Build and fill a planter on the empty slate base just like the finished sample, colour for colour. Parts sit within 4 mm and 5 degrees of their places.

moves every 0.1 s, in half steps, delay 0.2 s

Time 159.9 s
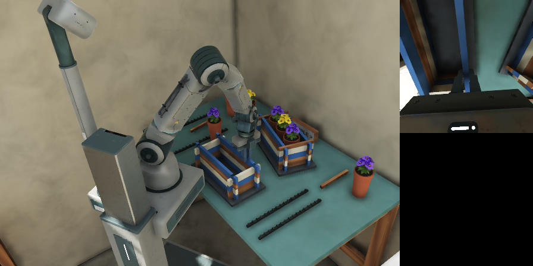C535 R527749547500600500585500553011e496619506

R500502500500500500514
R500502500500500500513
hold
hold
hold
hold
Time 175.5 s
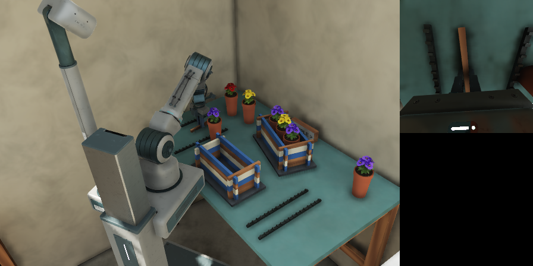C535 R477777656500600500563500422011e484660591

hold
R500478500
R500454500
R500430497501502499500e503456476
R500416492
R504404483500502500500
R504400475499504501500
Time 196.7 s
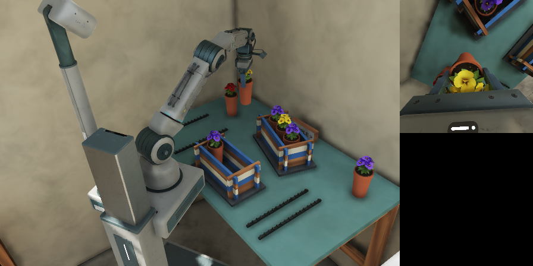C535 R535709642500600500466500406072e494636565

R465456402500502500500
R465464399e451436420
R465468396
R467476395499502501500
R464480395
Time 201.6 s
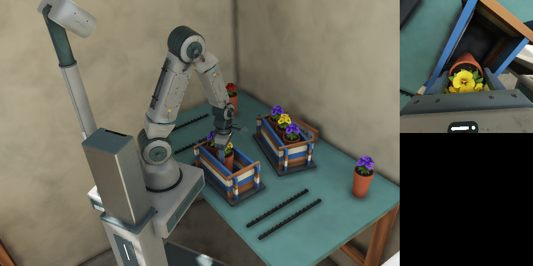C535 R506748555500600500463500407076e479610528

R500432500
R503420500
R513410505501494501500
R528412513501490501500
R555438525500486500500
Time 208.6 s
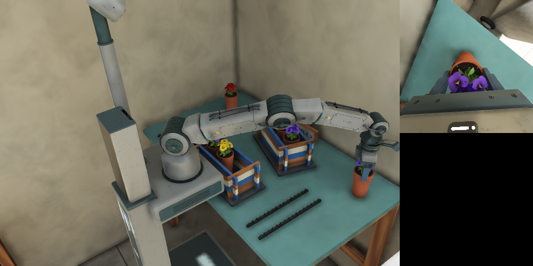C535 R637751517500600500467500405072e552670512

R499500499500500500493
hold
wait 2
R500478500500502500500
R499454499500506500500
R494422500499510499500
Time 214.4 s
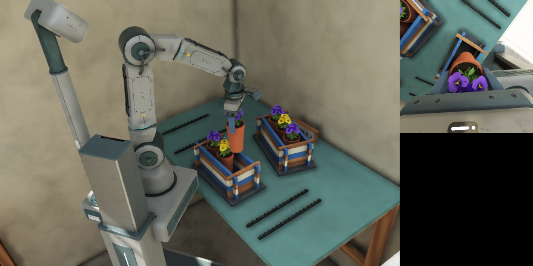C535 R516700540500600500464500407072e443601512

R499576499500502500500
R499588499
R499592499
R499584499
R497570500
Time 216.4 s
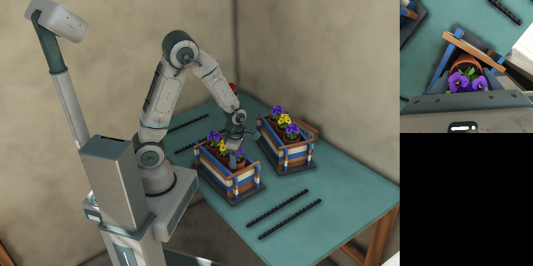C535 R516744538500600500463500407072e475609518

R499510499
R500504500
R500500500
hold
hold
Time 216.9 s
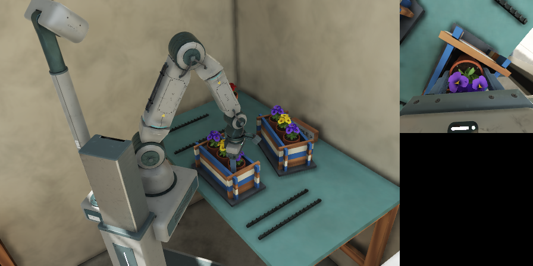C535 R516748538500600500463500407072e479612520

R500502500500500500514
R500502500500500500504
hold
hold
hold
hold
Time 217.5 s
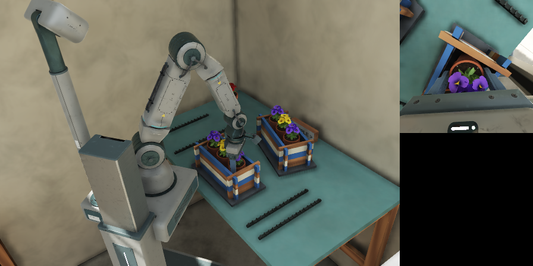C535 R516748538500600500463500407076e479612520

R500478500
R500456500
R500434500
R500422500
R501408501
R500402503500500500504
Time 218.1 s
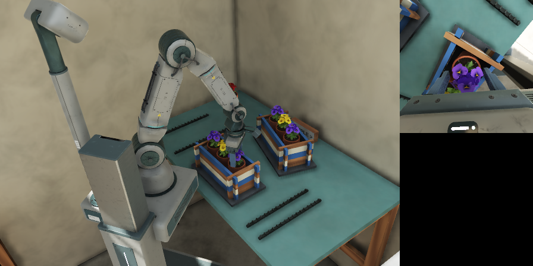C535 R516736538500600500463500407076e468607517

R495400507
R488404511500500500508
R478410523
R463420537500500503512
R451434550
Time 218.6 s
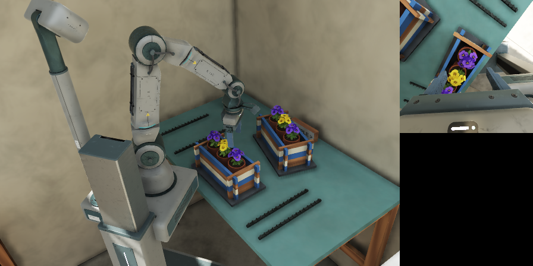C535 R514712540501600500463500407088e451602513

R442452558500500500500
R442470558
R445484553
R459492541
R470496530e487500506
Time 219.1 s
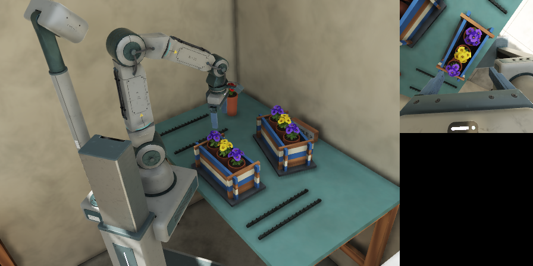C535 R500699553501600500463500407100e435601511

R484500515
hold
R500500500
hold
hold
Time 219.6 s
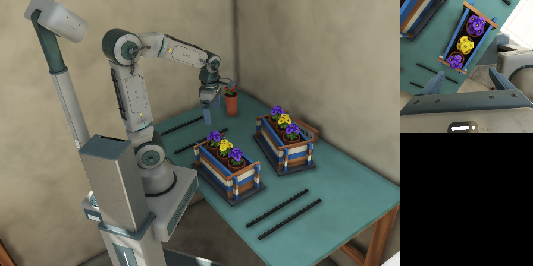C535 R495698559500600500463500407100e432601511

hold
hold
hold
hold
hold
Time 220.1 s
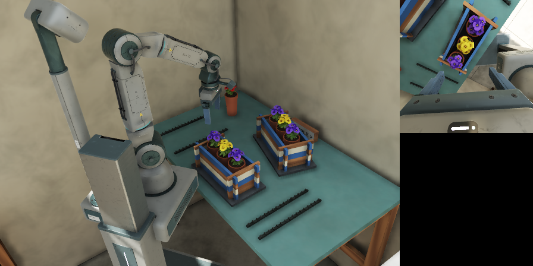C535 R495698559500600500463500407100e432601511

hold
hold
hold
hold
hold
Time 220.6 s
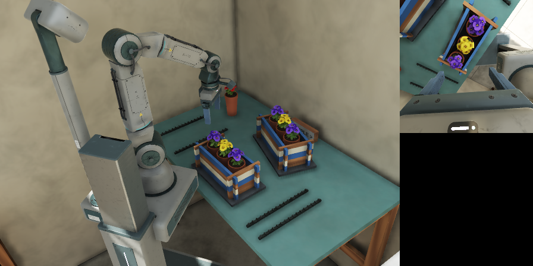C535 R495698559500600500463500407100e432601511

done
